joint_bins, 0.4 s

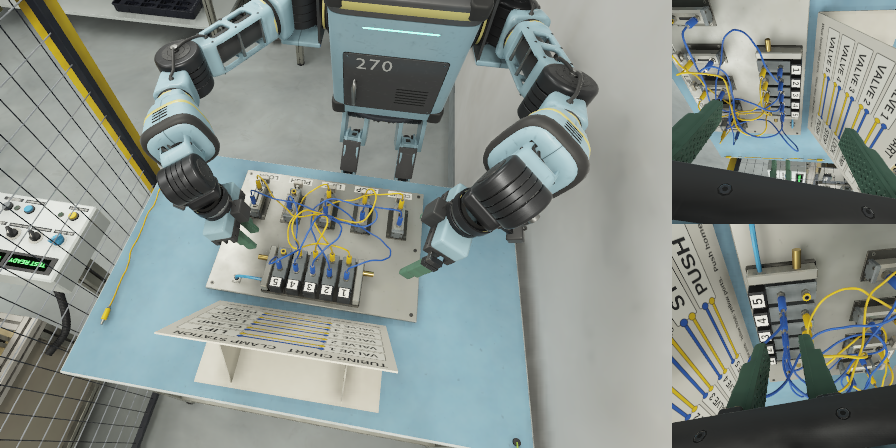R joints 103 40 -82 68 104 -86 -70, 587 -256 211, -5 34 -94, -99 -13 0, 28. L joints 116 10 -81 40 109 -96 -70, 619 75 340, -9 -37 -93, 97 -25 1, 110. Torso joints 475. Base. Camera 943 -26 911, -51 -7 -86, -15 99 1

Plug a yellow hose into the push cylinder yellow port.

144 163 116 167 107 120 181 66 129 128 128 128 128 128 128 254 128 128 128 128
